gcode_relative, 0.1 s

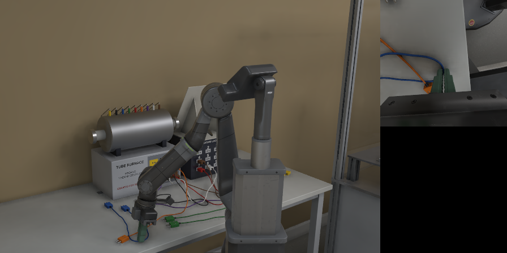R 111 354 17, -7 16 -98, -90 -43 0, 3. Base. Camera -1227 217 781, 97 -2 -25, -2 -100 1

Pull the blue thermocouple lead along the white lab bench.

G91 G1 X0.0 Y0.0 Z0.0 A0.0 B0.0 C0.0 S0.0
